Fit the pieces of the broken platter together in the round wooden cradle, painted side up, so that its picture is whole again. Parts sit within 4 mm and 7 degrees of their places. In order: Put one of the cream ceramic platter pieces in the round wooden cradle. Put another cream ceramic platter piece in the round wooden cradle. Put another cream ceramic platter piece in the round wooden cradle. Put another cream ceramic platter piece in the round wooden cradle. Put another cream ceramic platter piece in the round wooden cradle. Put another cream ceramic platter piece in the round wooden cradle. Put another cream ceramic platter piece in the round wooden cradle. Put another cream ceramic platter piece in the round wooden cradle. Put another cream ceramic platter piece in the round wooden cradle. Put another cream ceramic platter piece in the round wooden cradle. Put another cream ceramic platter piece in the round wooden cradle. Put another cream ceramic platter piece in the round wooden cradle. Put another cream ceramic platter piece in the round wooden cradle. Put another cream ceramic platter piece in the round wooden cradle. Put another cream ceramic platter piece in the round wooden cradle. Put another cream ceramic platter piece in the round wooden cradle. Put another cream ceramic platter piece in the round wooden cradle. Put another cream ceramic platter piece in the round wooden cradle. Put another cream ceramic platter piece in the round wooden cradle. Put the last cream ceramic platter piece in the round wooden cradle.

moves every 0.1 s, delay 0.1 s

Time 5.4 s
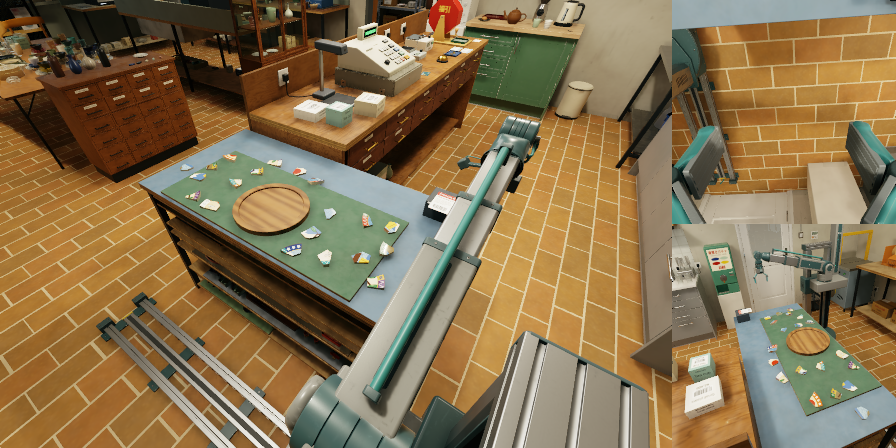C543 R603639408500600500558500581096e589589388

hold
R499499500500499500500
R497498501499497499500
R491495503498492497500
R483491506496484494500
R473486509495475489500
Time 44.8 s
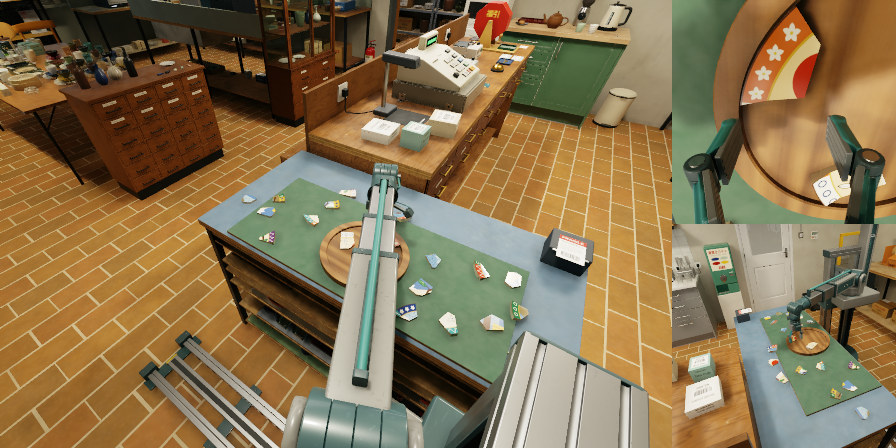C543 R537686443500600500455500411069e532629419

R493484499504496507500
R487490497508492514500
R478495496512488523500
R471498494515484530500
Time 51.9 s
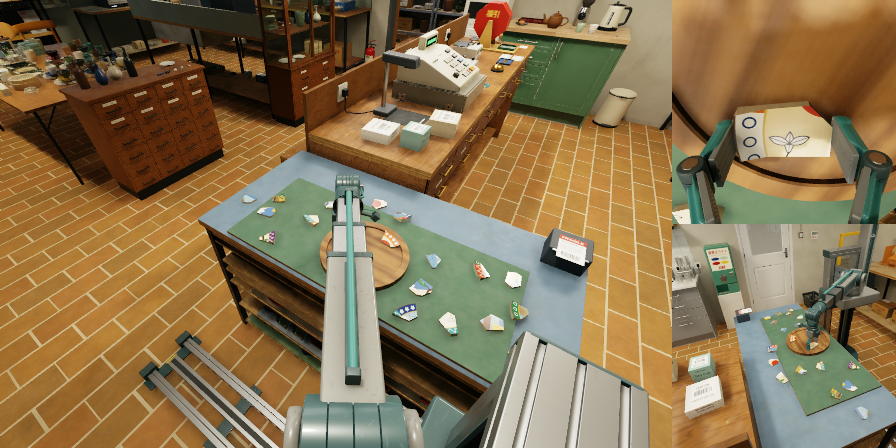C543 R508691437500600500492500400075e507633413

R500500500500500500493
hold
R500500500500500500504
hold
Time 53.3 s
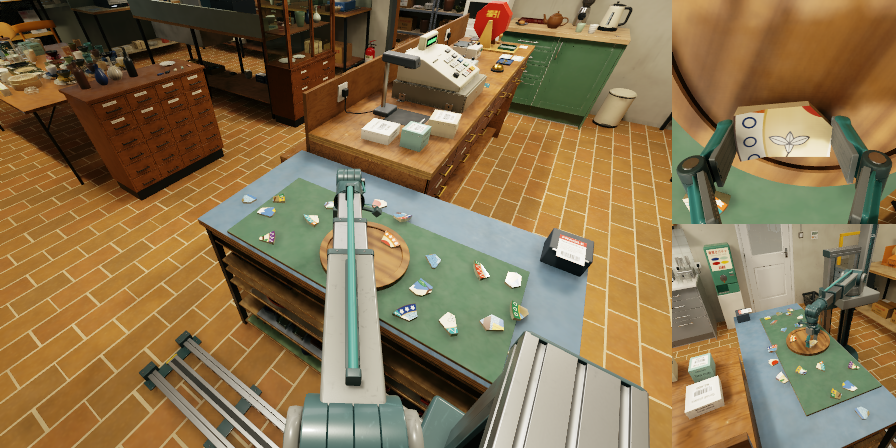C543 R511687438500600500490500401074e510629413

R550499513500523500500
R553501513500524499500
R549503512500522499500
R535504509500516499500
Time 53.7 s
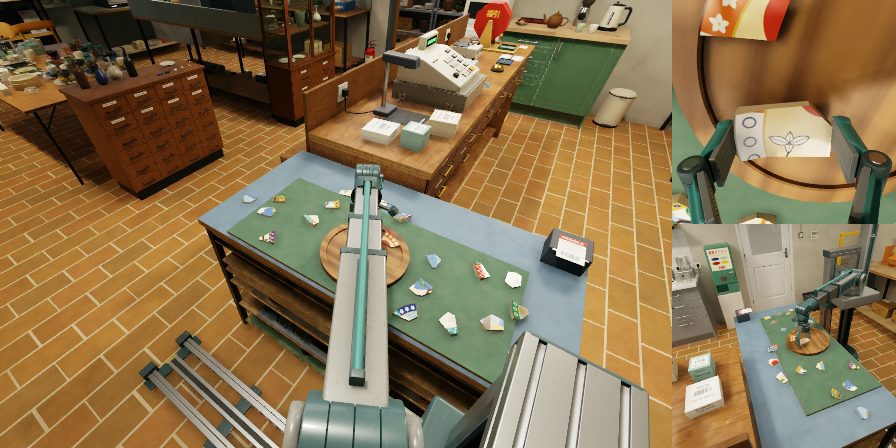C543 R524686441500600499470499405074e523629417

R521504506500510499500
R509503503
R504501501
hold
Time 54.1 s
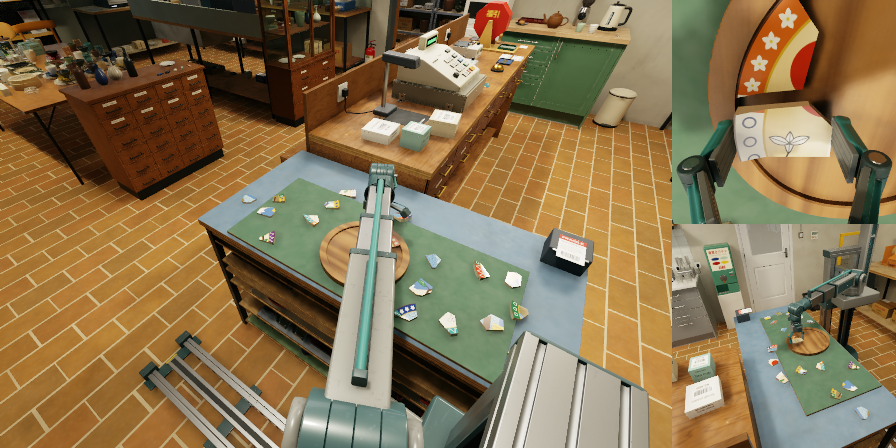C543 R533686444501600499454500411074e529629420

hold
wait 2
R500502500
R500504499
R500505499
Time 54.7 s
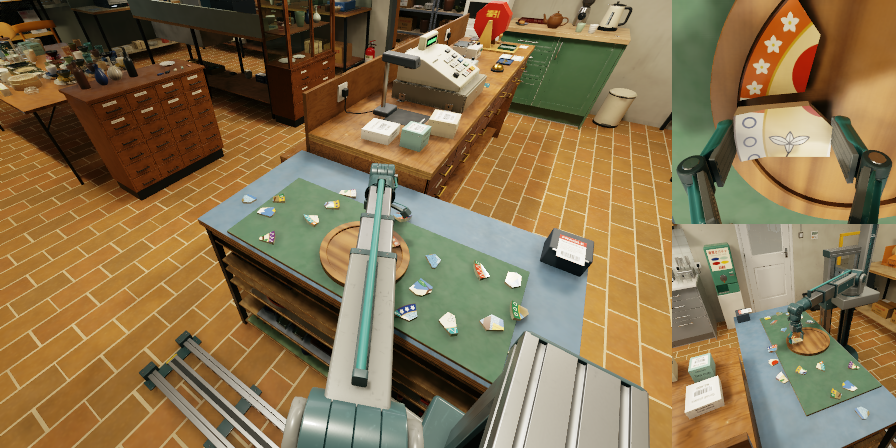C543 R536687444501600499453500412074e531630420

R500505500
R500505500
R500506500
R501505500
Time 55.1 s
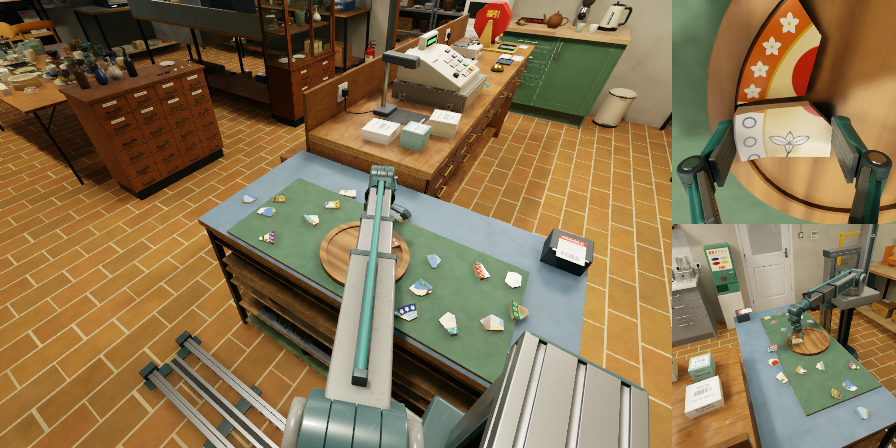C543 R534688444501600499454500411074e529630420

R502504501
hold
R501501501500500501514
R501501500500500501507
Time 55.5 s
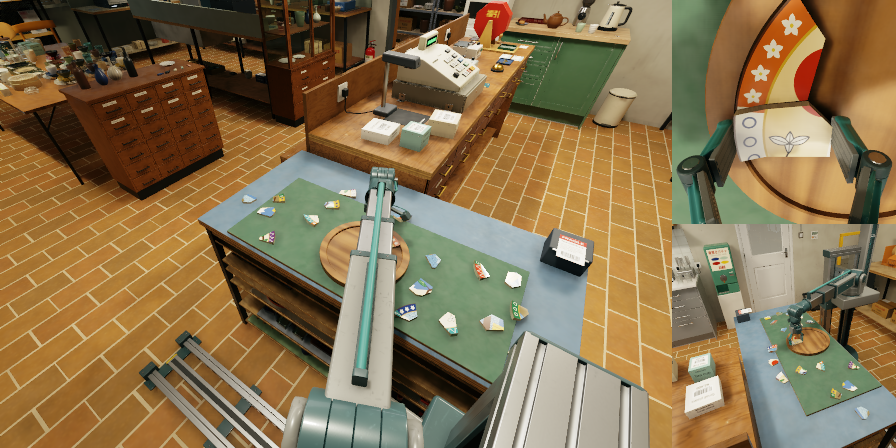C543 R536691444501600499453500412074e531633420

hold
R500500500
hold
hold
hold
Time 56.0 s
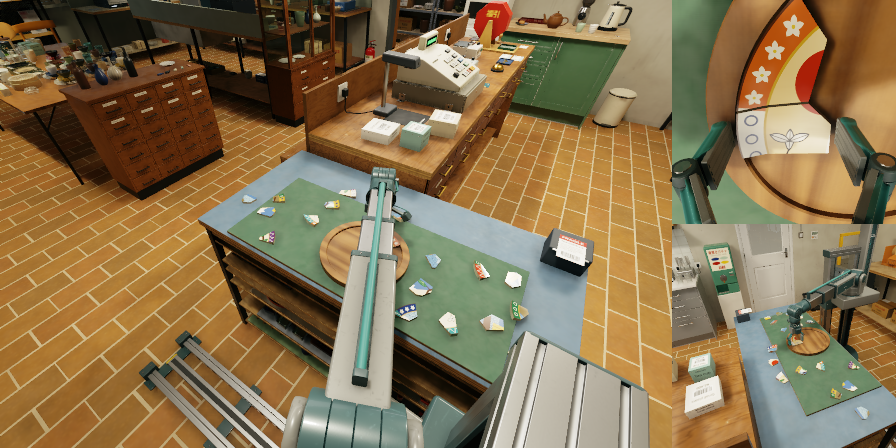C543 R536691444500600499453499412081e532633420

R500496500
R500492500
R500483501
R499478504500497500507
R496480514500490500500
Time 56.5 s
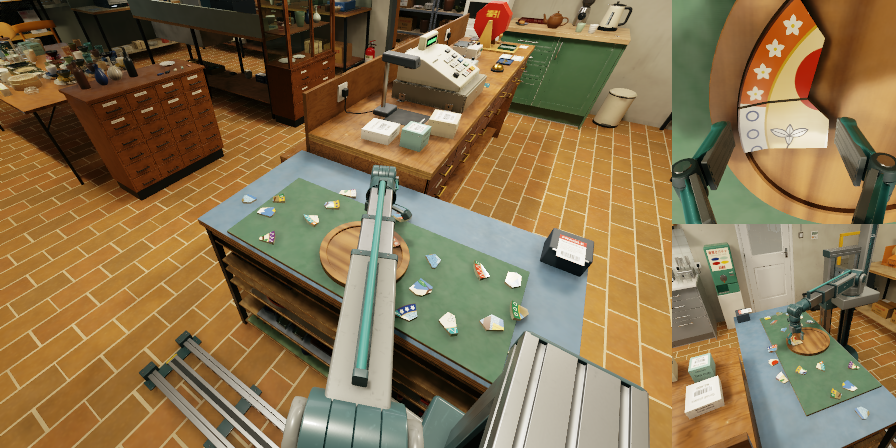C543 R536688444500600499453499412081e532631420

R492487527500481500500
R486494545500470500500
R482498559500461500500
R479499568500454500500
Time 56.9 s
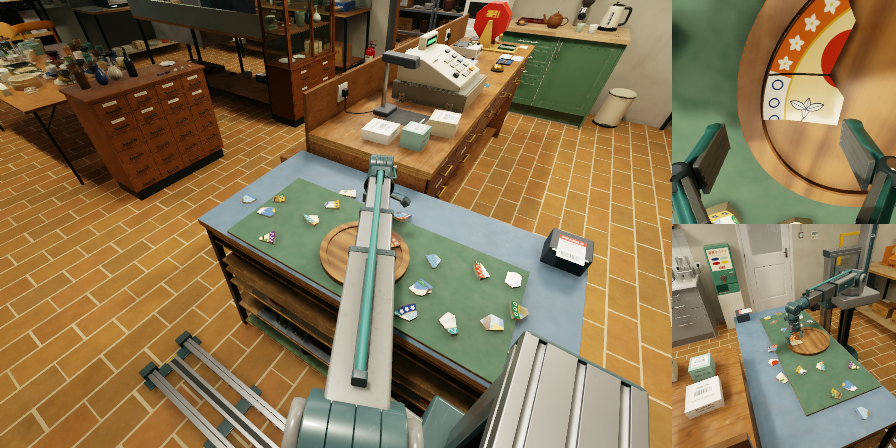C543 R532682452500600499471499404088e528625428

R478500572500451500500
R477500573500450500500
R477500574501449501500
R477501574501449501500
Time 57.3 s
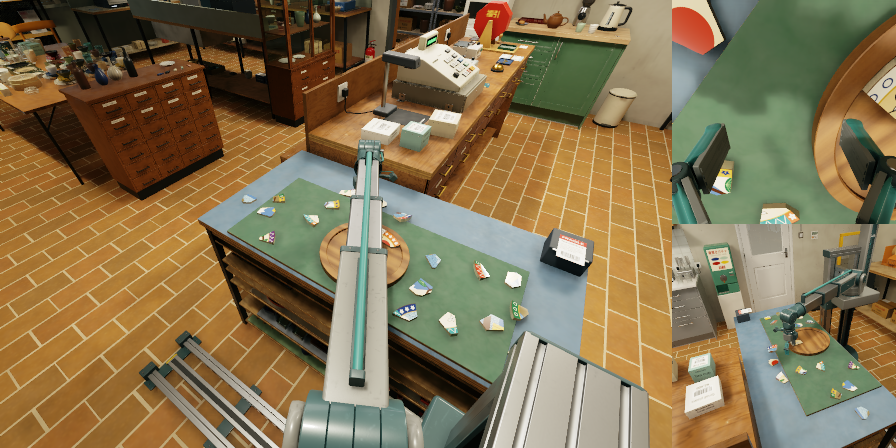C543 R525681476501600499526499403088e522625451

R477502573500450501500
R479507570500452500500
R480513564500456500500
R485520550501465500500
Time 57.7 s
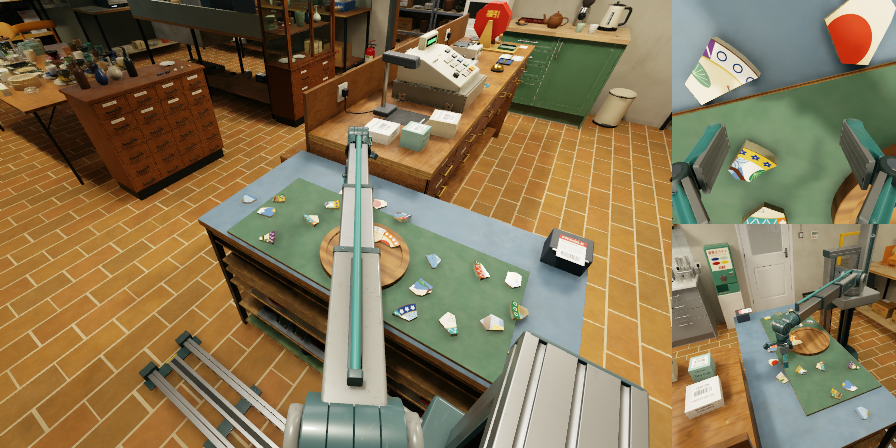C543 R517682500500600499575499434088e516625476

R489524535501475500500
R494520519500486500500
R497514509
hold
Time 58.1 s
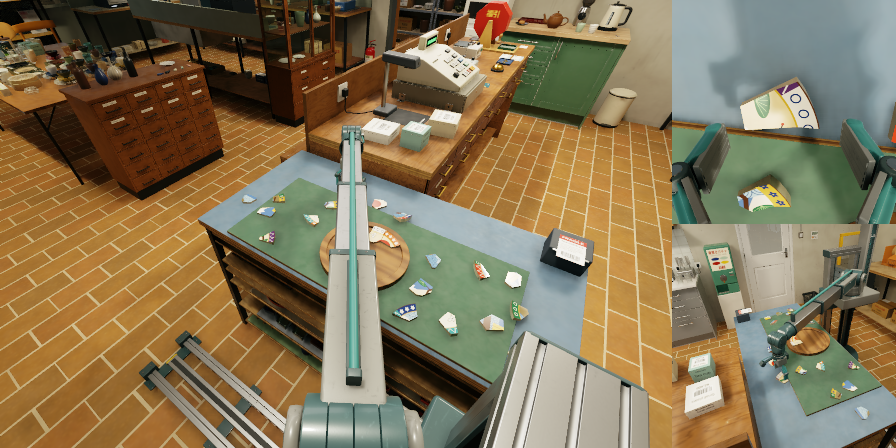C543 R515690514501600500593499462088e514633490

hold
hold
hold
R500504500
R499509500501500501500
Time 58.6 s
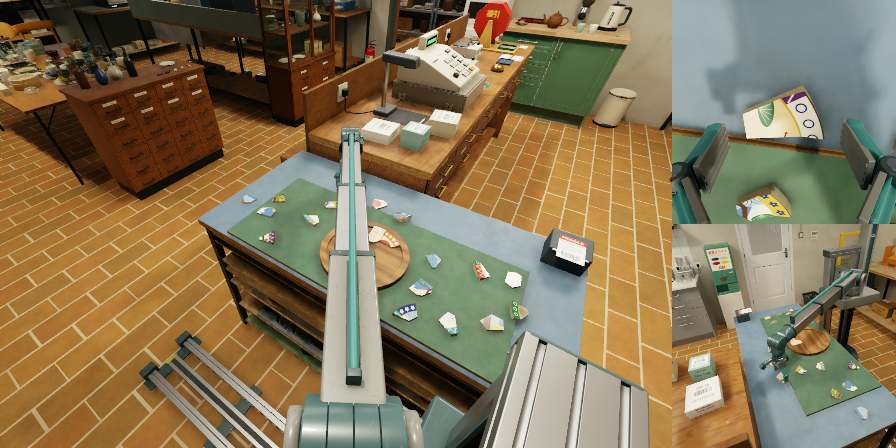C543 R515692515501600499593499464088e513635491

R499513500
R499514500500500500491
R500512500500500500500
R500509500
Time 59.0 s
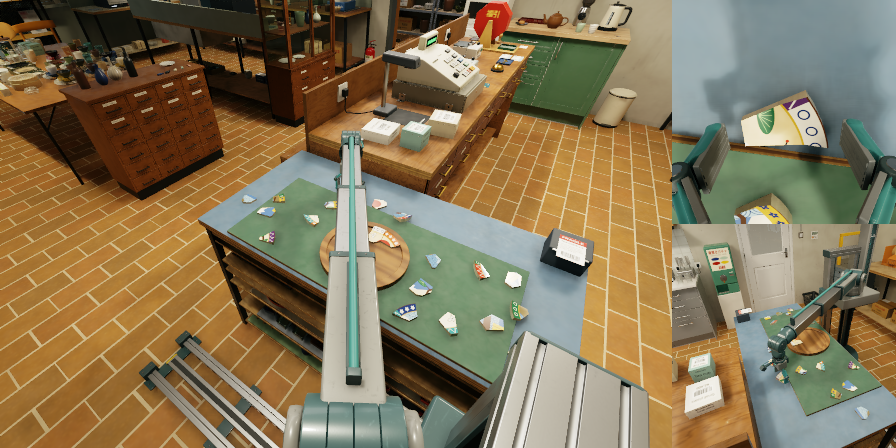C543 R514696515500600500593500464088e514638490

hold
hold
hold
R500500500500500500486
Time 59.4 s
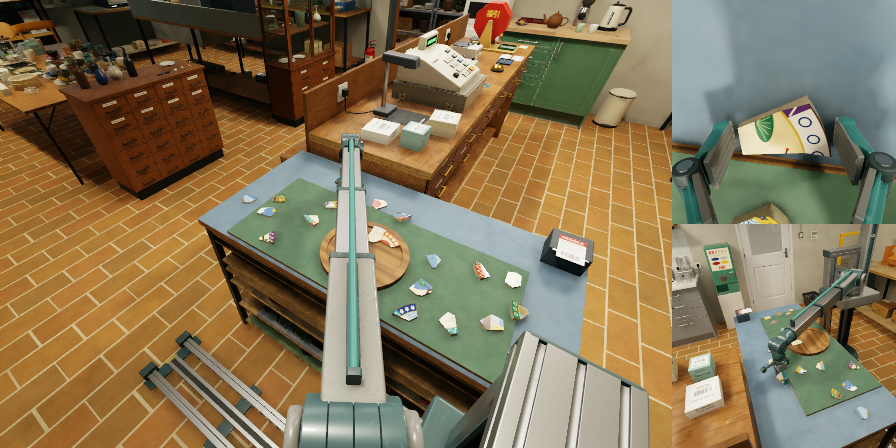C543 R512697515500600500593500464079e512638490

hold
hold
hold
hold
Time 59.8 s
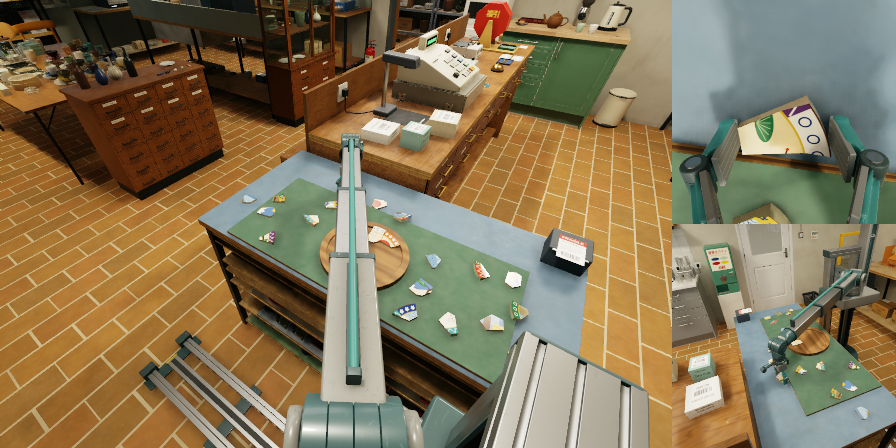C543 R512697515500600500593500464072e512638490

R500500500500500500493
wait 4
R500497500
R500492500
R500481499500499500500
R500472495500497500500
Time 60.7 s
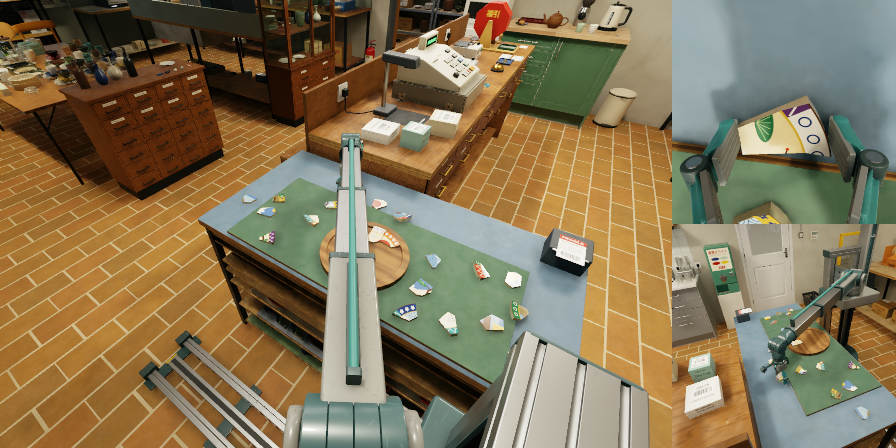C543 R514697515500600500593500464072e514639490

R502468485500491500500
R505471472500483500500
R508480456500473500500
R510489442500465500500
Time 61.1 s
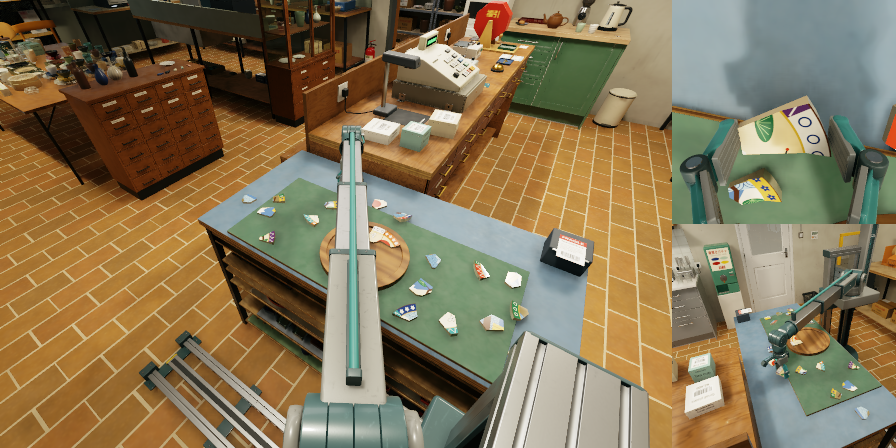C543 R515688511500600500596500472072e514631486

R511496432500459500500
R512499427500456500500
R513500426500455500500
R513500426499454500500
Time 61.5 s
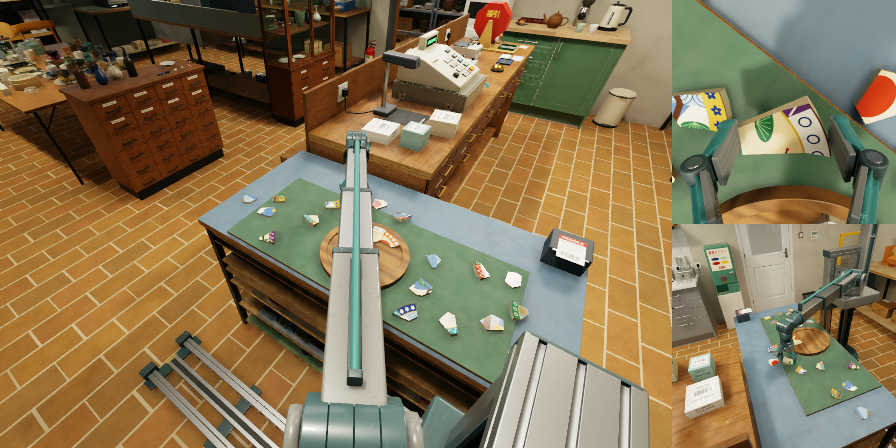C543 R519685490500600501599500516072e517628465

R512500426499454499500
R512500428499455499500
R511501435500460500500
R509503445500466500500
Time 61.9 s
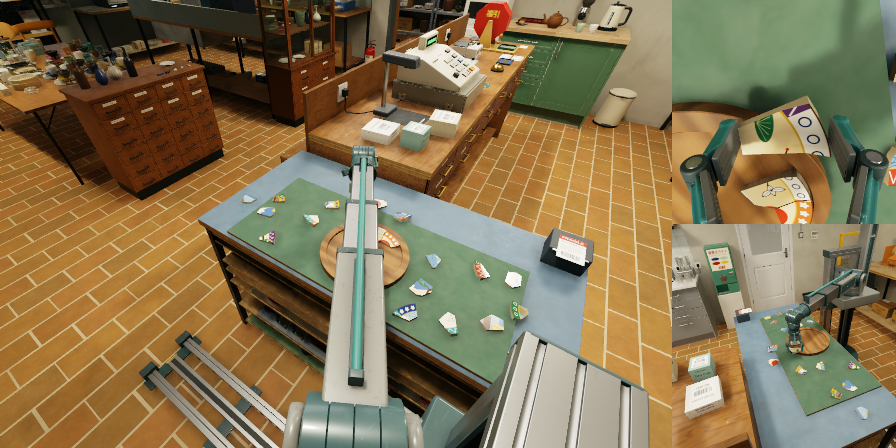C543 R523685465500600500576500564072e521628440

R506504462500476500500
R504504478499486500500
R502503490499494500500
hold
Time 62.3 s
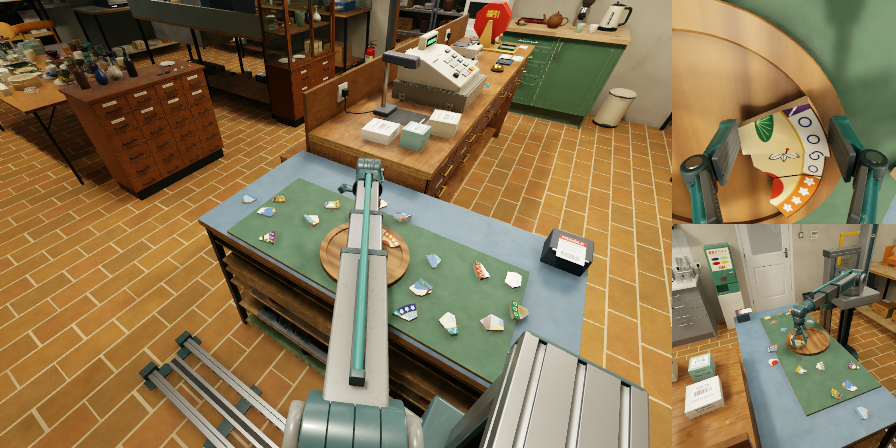C543 R523685451500600501552500585072e521628425

R500500499500499500500
hold
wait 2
R500501500
R500503500
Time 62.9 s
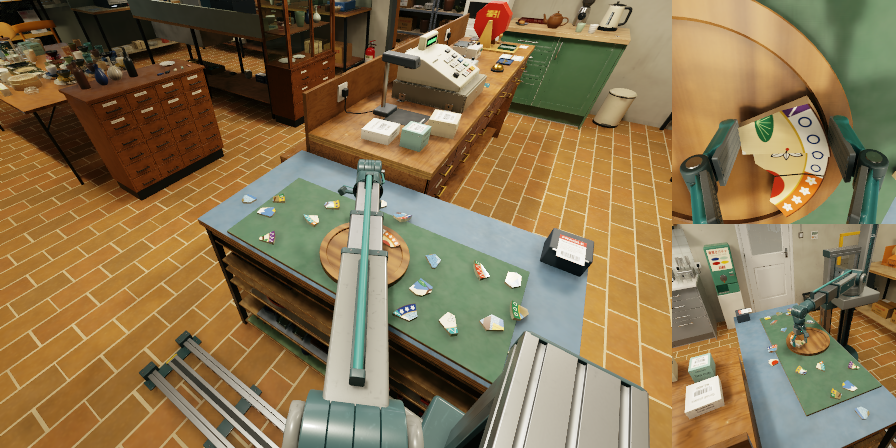C543 R525687449500600500550500587072e523629424

R500505500
R500506500
R500506500
R500506500
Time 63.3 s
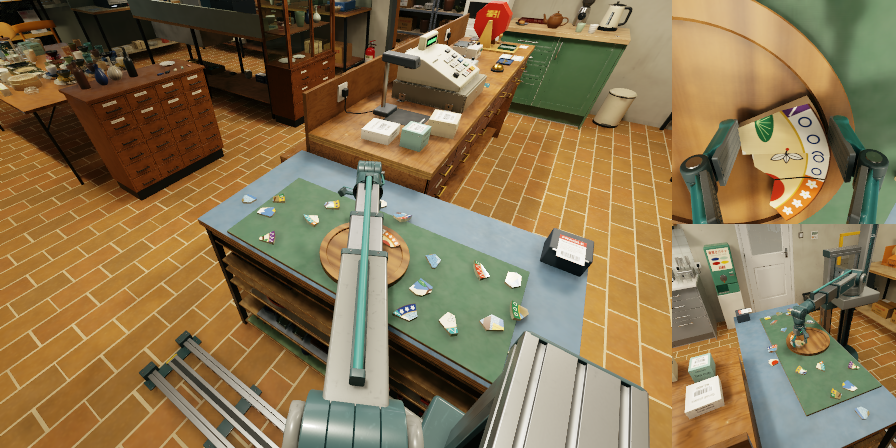C543 R525688449500600500550500587072e523631424

R501506501
R502505502
R502504502
hold
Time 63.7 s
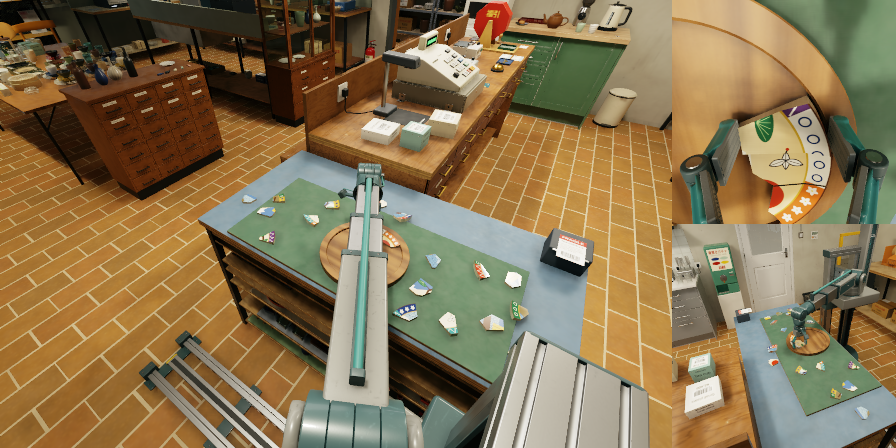C543 R526690449500600500550500587072e523632424

R501501500500500500514
R500500500500500500507
hold
R500500500
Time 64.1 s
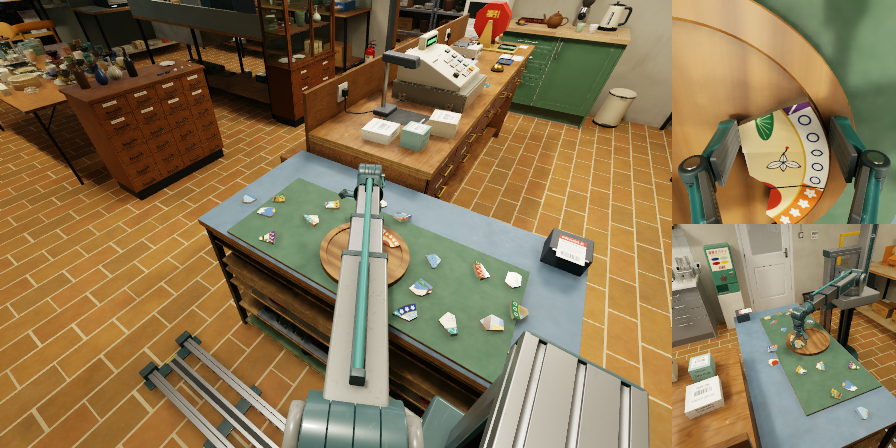C543 R526691449500600500550500587077e523633425

hold
hold
R500496500
R500491500
R498483500
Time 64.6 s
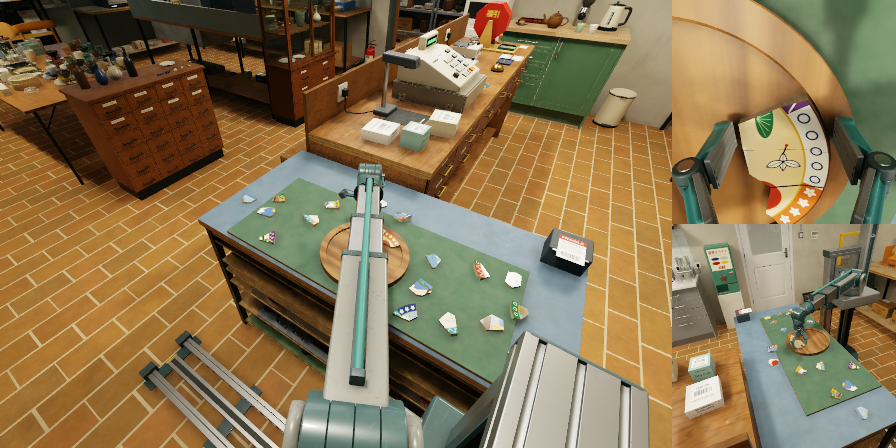C543 R526690449500600500550500587079e523633425

R495478499500501500494
R485481499500505500500
R472487498500509500500
R454495498500515500500
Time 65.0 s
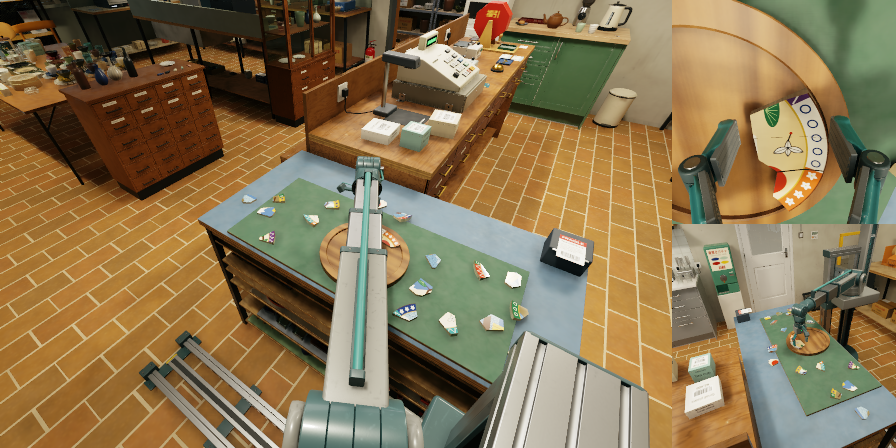C543 R522682449500600500552500586073e520626425

R440498497500519500500
R430499496500523500500
R426500496500524500500
R424500496500525500500
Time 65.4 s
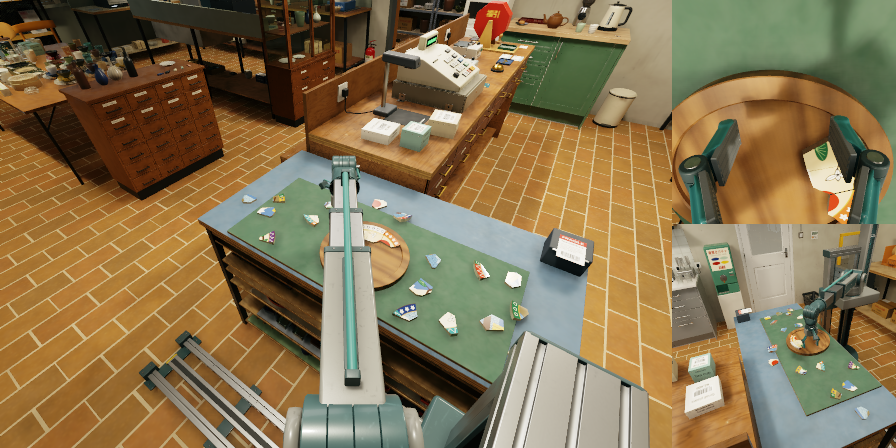C543 R503683448500600500570500571073e506626423

R423500496500525500500
R423500495500525500500
R423500495500525501500
R423500496500525501500
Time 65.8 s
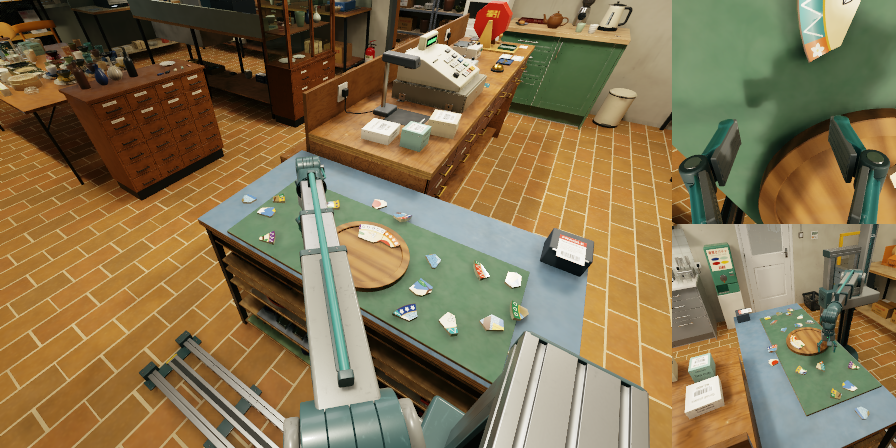C543 R477683447501600500588499548073e484626422

R424500496500524501500
R427502496500523501500
R433504496500521501500
R448510497500517501500
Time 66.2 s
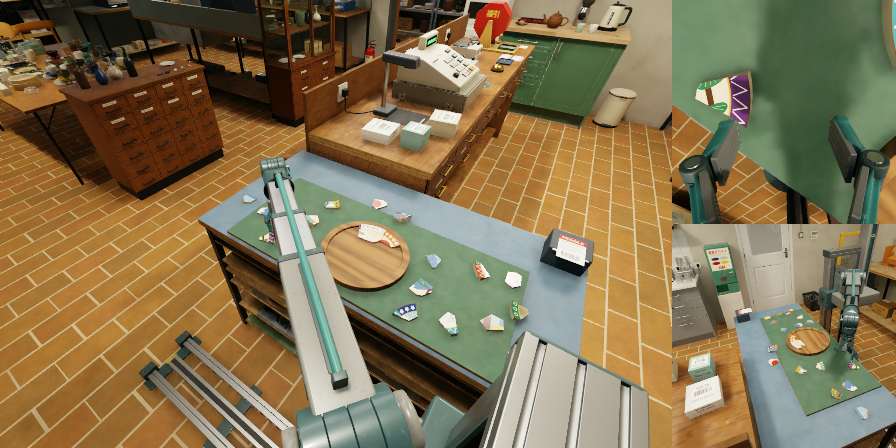C543 R452683445500600500598500521073e462626422

R463514498500512500500
R480514499500507500500
R491511499
hold
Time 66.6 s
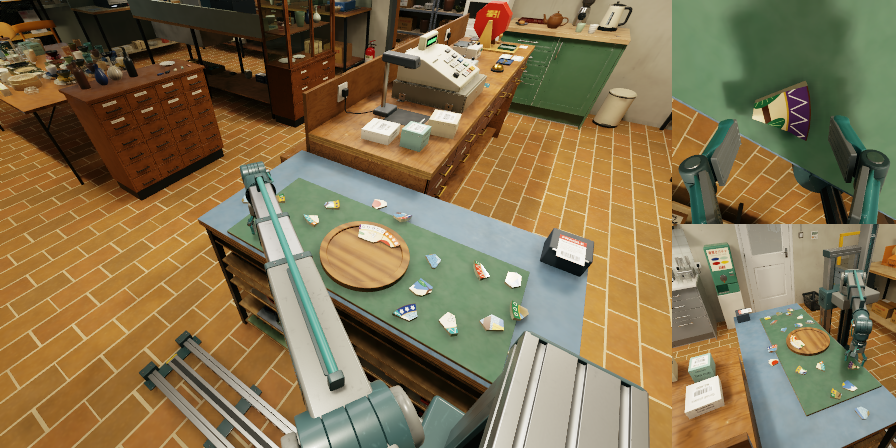C543 R440687445501600500600499508073e449629421

hold
R500501500
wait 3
R500504500
R500508500500499500500
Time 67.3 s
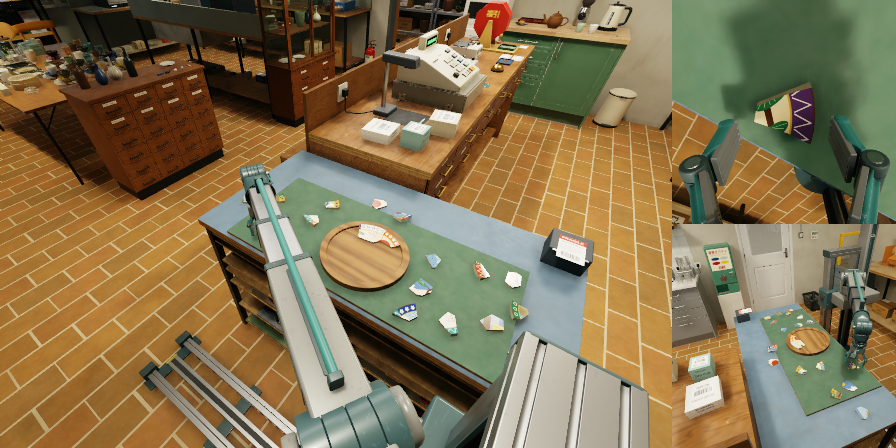C543 R439688445500600500600500507073e448631421

R500513500
R500514500500499500491
R500513500
R500509500
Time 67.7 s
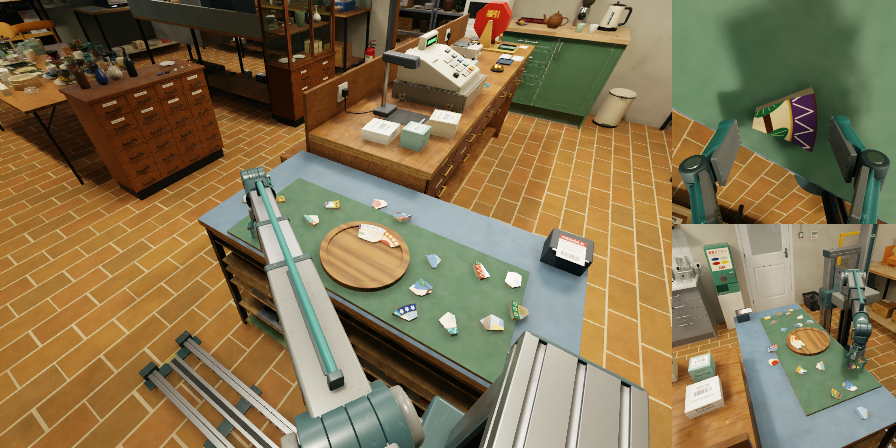C543 R439692445500600500600500508072e448634421

hold
hold
hold
R500500500500500500486
hold
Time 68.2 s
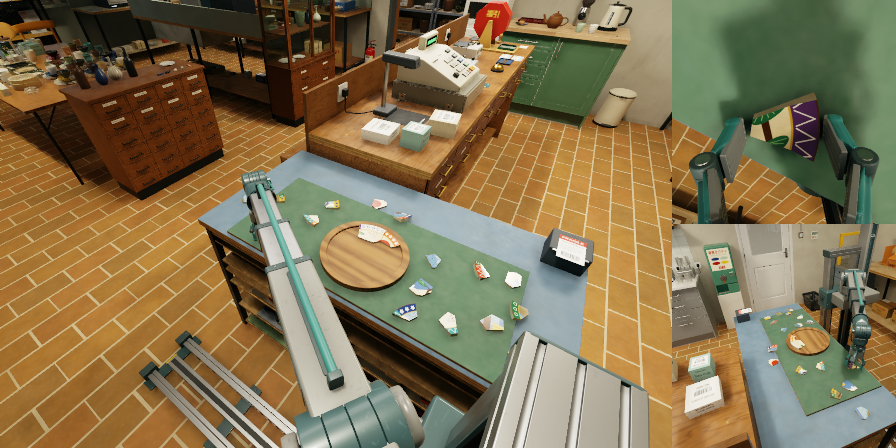C543 R438693444500600500600500509064e447635421

hold
hold
hold
hold
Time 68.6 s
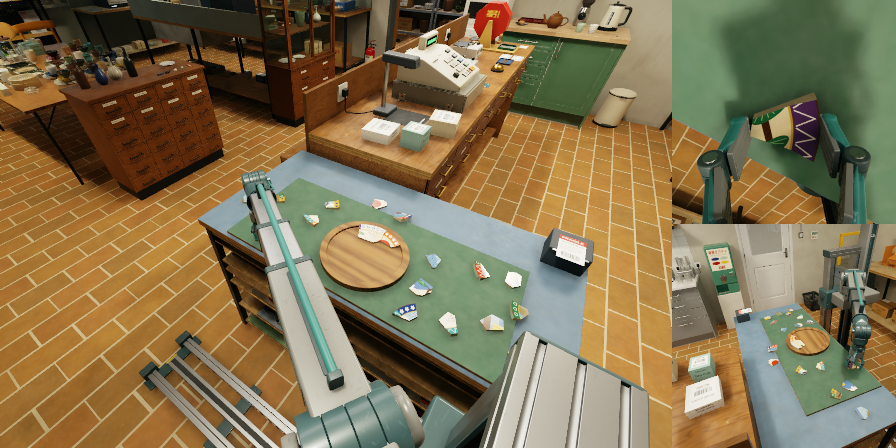C543 R438693444500600500600500509056e447635421

R500500500500500500492
hold
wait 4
R500497500
R500492500
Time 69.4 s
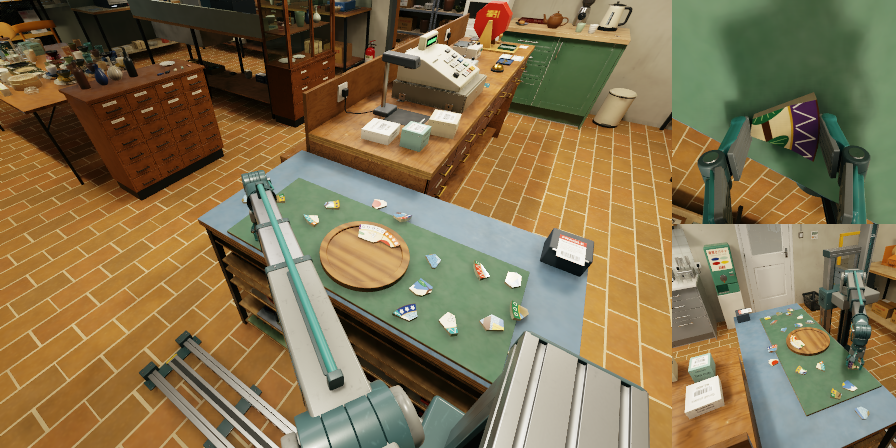C543 R438693444500600500600500509055e447634421

R501482500500499500500
R504474500500497500500
R514474501500491500500
R527480501500483500500
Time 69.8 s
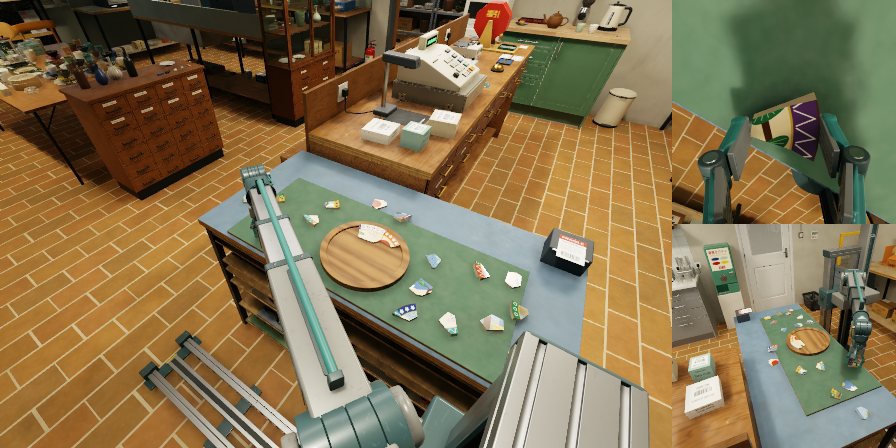C543 R440688445500600500599500511055e449632421

R544489502500471500500
R557495502500462500500
R566499503500456500500
R570500503500453500500
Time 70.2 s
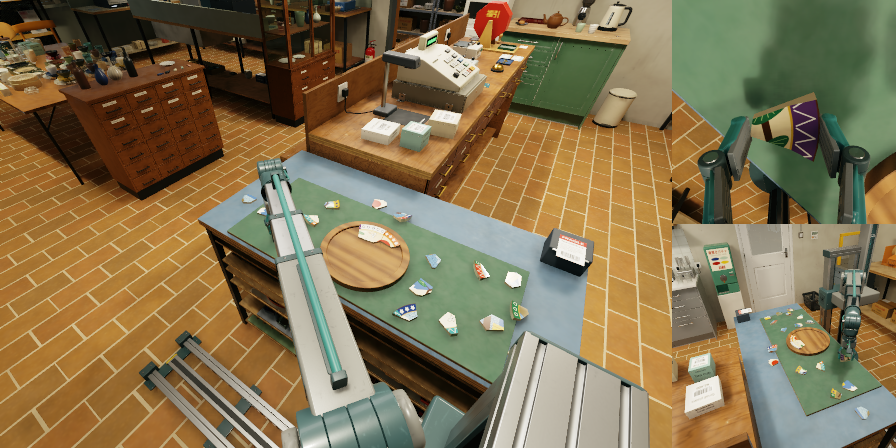C543 R452684445500600500593500537055e460627421

R572500503500451499500
R573500503500451499500
R573500503500451499500
R572500504500451500500
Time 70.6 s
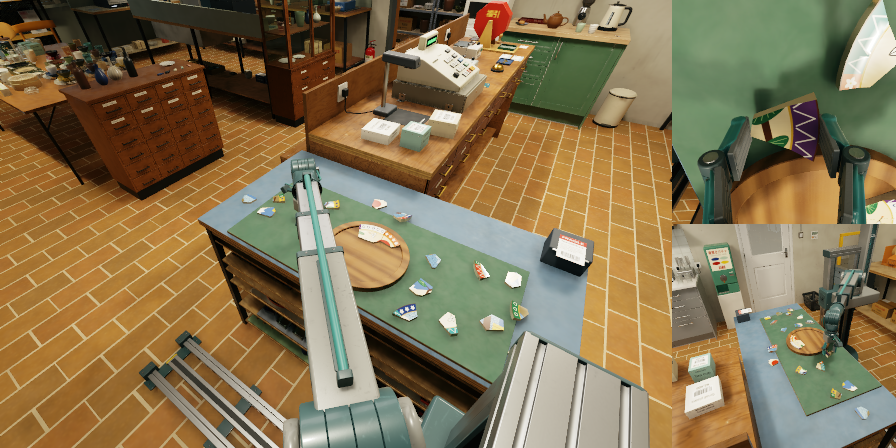C543 R479684446500600500553500585055e481627422

R572500504500451500500
R570500503501452500500
R564501502501457499500
R554503502501463499500
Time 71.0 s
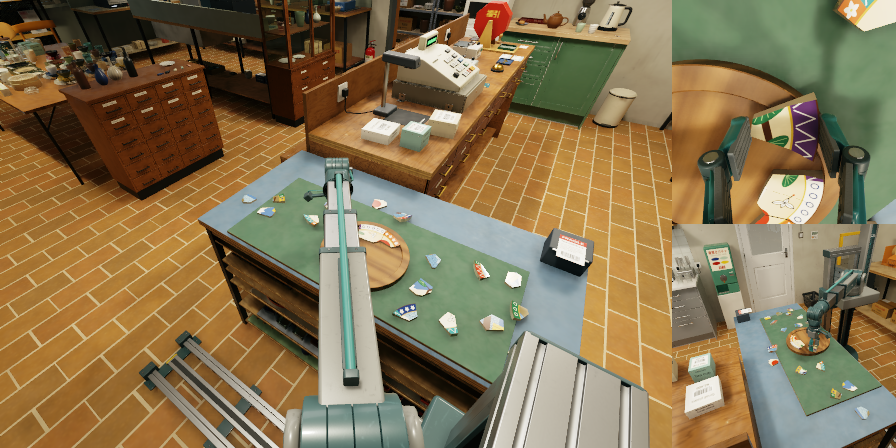C543 R503684448499600500499500600055e502627423

R537504502500474499500
R522504501500484499500
hold
R504501500
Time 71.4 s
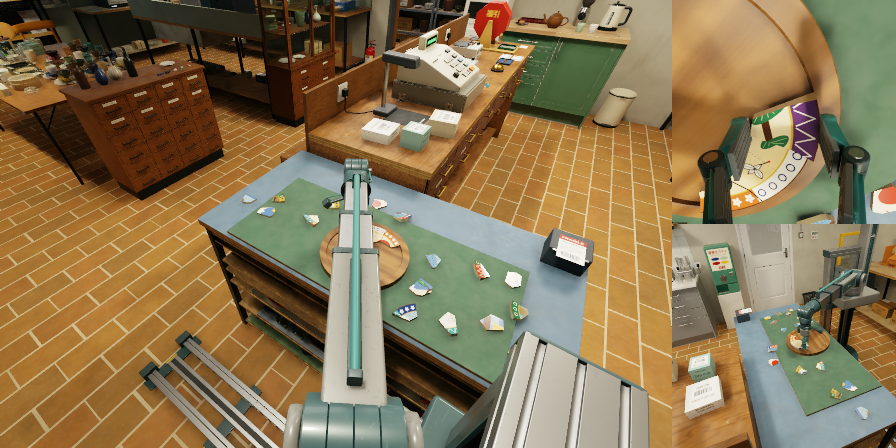C543 R514684448500600500469500595055e513627423

hold
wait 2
R499500500
R499502500
R500504500
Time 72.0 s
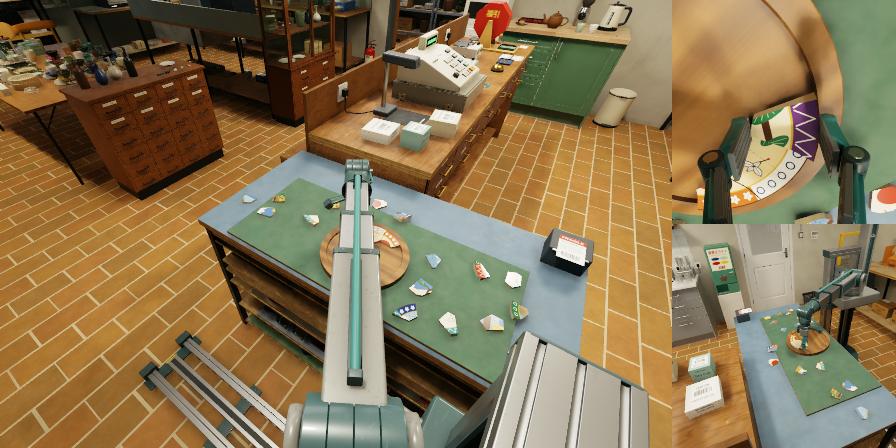C543 R516685448500600500469500595055e515628423

R500506500
R500506500
R500506500
R500506500
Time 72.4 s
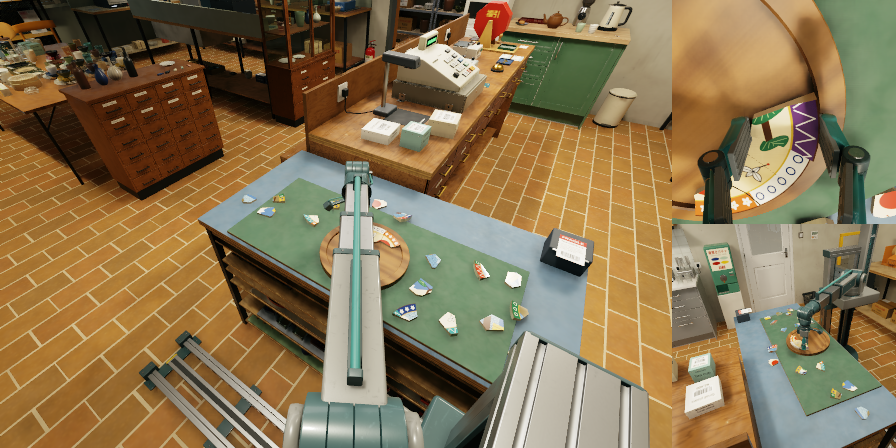C543 R515686448500600500468500595055e513629423

R501505501
R501504502
R501503502
R501502501500500500514
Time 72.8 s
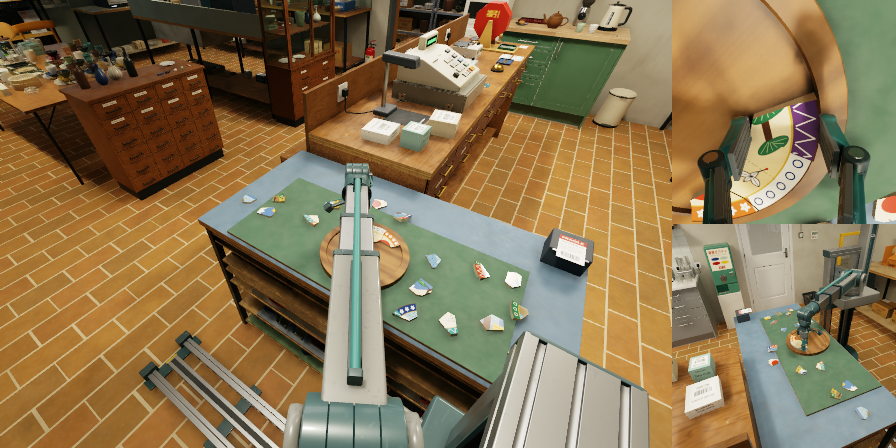C543 R517689449500600500469500595055e515631423

R500501500500500500507
R500500500
hold
hold
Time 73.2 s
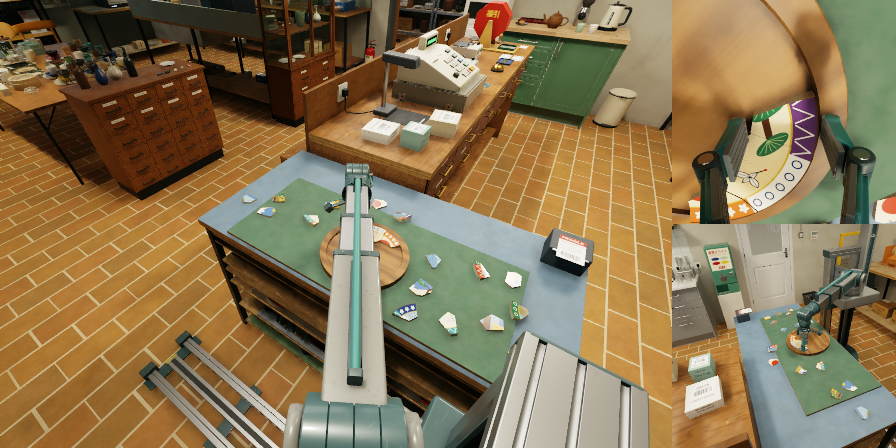C543 R515688449500600500468500595063e514631424

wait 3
R500496500
R500491500
R501484499500501500500
R503481498500503500523
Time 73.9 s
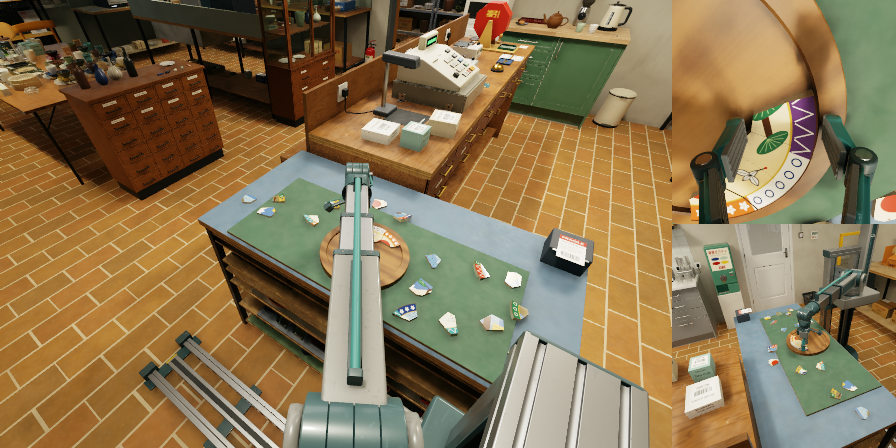C543 R517688449500600500469500595063e515631424

R508484492500510500500
R515490484500518500500
R525496473500530500500
R533499465500539500500
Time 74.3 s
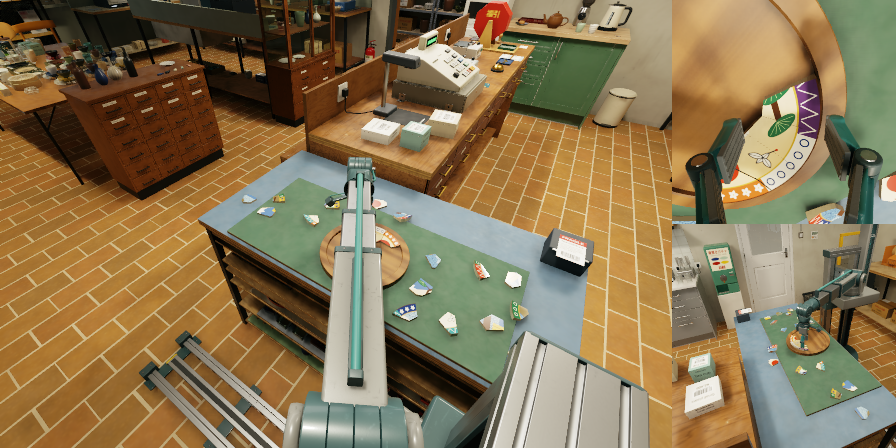C543 R519683446500600500479500598072e517626421

R538500459500546500500
R540500457500549500500
R541500456500550500500
R542500456499550500500
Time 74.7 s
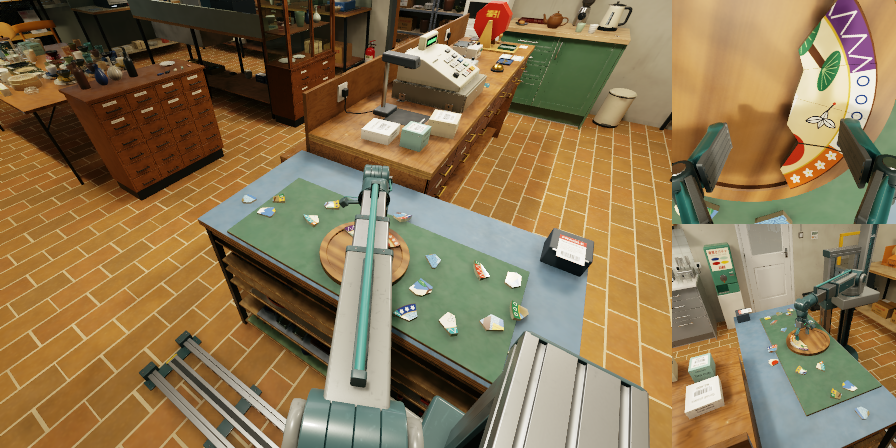C543 R529681434500600501527499596086e526625409

R542500456499550500500
R542500456499550500500
R541500456500550500500
R541500456500551499500
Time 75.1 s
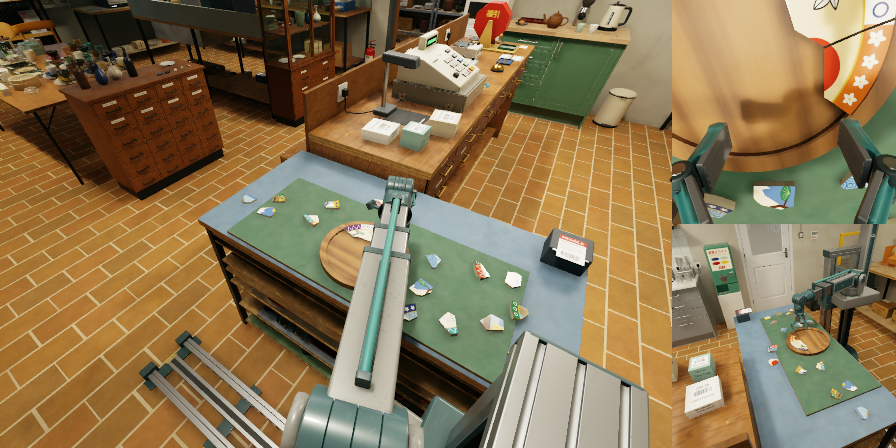C543 R545683419500600500577500564086e539626394

R541500456500551499500
R542500456499551499500
R542500456499550500500
R541500456499550500500
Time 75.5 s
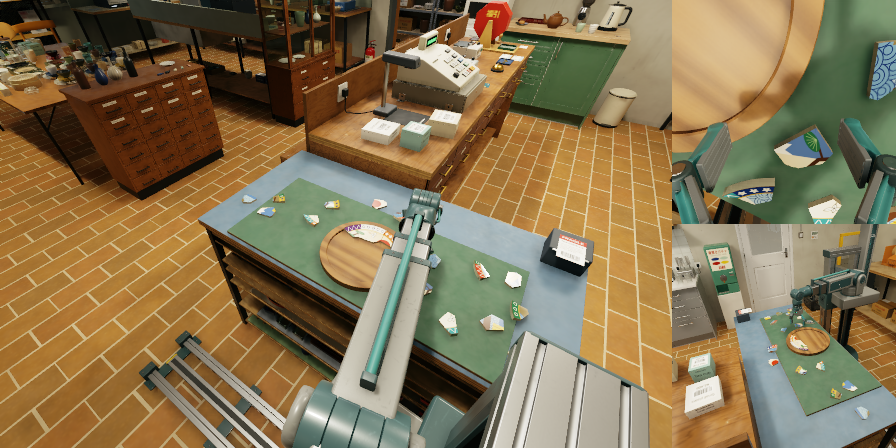C543 R559683404500600501600500510086e549626380

R541500456500550500500
R541500455500550500500
R542500455500550500500
R542500456499550500500
